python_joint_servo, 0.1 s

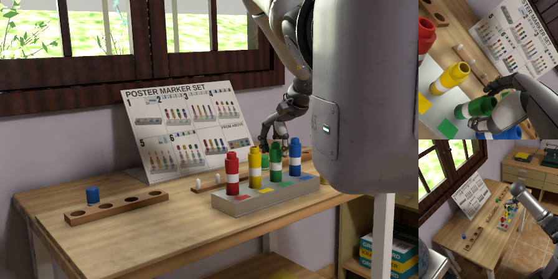R joints 148 50 -92 110 112 -52 -129, 70 -595 123, -1 -1 -100, 58 -81 1, 48, tips 12 8 104, 20 69 105, 6 69 105, -9 34 55. Torso joints 832. Base. Camera 231 371 365, 0 -98 -21, -100 1 -4
arm.servo_j([2.586, 0.875, -1.605, 1.914, 1.947, -0.912, -2.249])
arm.gripper.move(0.048)
arm.move_thumb(0.012, 0.008, 0.104)
arm.move_index(0.020, 0.069, 0.105)
arm.move_middle(0.006, 0.069, 0.105)
arm.move_ring(-0.009, 0.034, 0.055)
torso.move(0.832)
base.move(0.000, 0.000, 0.000)

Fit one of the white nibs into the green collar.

arm.servo_j([2.585, 0.857, -1.619, 1.920, 1.931, -0.921, -2.231])
arm.move_thumb(0.012, 0.009, 0.104)
arm.move_middle(0.005, 0.070, 0.105)
